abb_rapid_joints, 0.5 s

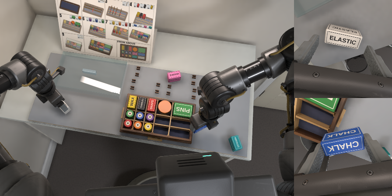R joints 91 20 -118 129 -67 -16 -8, 363 -160 114, 0 0 -100, 40 -92 0, 75. L joints 90 47 -121 91 -60 0 -97, 513 402 81, 0 0 -100, -78 -63 0, 89. Torso joints 814. Base. Camera 103 57 1113, 35 -2 -93, -8 -100 -1
T_ROB_R: MoveAbsJ [91.3,19.6,-118.3,128.7,-66.8,-15.9,-8.1], vmax, fine, tool0;
T_ROB_R: g_MoveTo 74.5;
T_ROB_L: MoveAbsJ [90.4,46.8,-121.0,90.7,-59.5,0.1,-97.0], vmax, fine, tool0;
T_ROB_L: g_MoveTo 88.6;
Set_torso [814.1];
Set_base [0.0,0.0,0.0];

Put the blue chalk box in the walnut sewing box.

T_ROB_R: MoveAbsJ [90.6,14.3,-115.7,123.4,-68.1,-13.5,13.1], vmax, fine, tool0;
T_ROB_R: g_MoveTo 68.9;
Set_base [-0.1,0.0,0.0];
